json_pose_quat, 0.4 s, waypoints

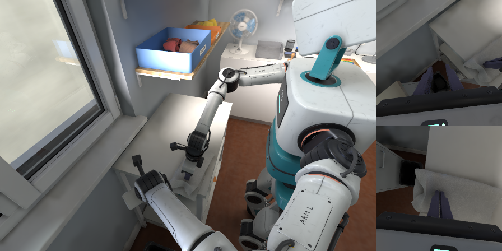R 438 127 801, 18 -1 -98, 1 -100 1, 4. L 541 316 915, 43 -27 -86, -53 -85 0, 40. Base. Camera 254 578 1545, 27 -70 -66, -94 -34 -2
{"right": {"position": [0.438, 0.127, 0.801], "rotation": [0.004, 0.996, 0.006, 0.089], "gripper": 0.004}, "left": {"position": [0.541, 0.316, 0.915], "rotation": [0.071, 0.927, -0.269, 0.251], "gripper": 0.040}, "base": [0.000, 0.000, 0.000]}

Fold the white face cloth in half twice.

{"right": {"position": [0.437, 0.143, 0.800], "gripper": 0.007}}
